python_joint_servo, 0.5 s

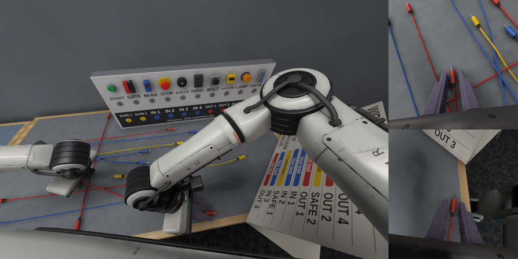R joints 91 -18 -116 101 -80 94 23, 234 -26 17, 3 -55 -84, -100 -6 1, 22. L joints 92 75 -125 135 -130 97 -26, 284 437 17, 3 55 -84, 100 -6 0, 22. Torso joints 383. Base. Head 6 50. Camera 147 8 509, 65 7 -76, 10 -99 0
right.servo_j([1.595, -0.309, -2.021, 1.758, -1.395, 1.645, 0.394])
right.gripper.move(0.022)
left.servo_j([1.603, 1.311, -2.189, 2.365, -2.271, 1.685, -0.453])
left.gripper.move(0.022)
torso.move(0.383)
base.move(0.000, 0.000, 0.000)
head.move(0.101, 0.864)

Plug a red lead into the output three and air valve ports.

right.servo_j([1.594, -0.309, -2.022, 1.757, -1.396, 1.644, 0.393])
right.gripper.move(0.000)
left.servo_j([1.604, 1.315, -2.188, 2.365, -2.269, 1.678, -0.458])
left.gripper.move(0.000)
